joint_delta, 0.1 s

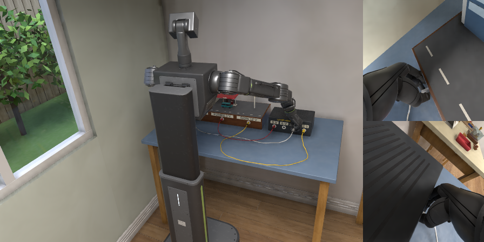R joints 62 40 -96 46 65 -61 114, 566 -435 848, 7 25 -97, -3 -97 -25, 8, tips 13 28 104, 21 48 105, 7 49 104, -8 36 47, -18 35 42. L joints 65 29 -99 57 73 -71 137, 560 243 849, 6 -41 -91, 19 -89 41, 7, tips 9 -29 104, 23 -46 105, 5 -50 105, -8 -36 47, -18 -35 42. Torso joints 860. Base. Camera -1128 -675 1806, 76 47 -46, 48 -87 -11

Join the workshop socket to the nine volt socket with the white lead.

R506508481515509506510492t507525489i497486494m498491495r500500500l500500500 L508506482514509507509493t509475489i494513494m499514493r500500500l501501501 B500500500
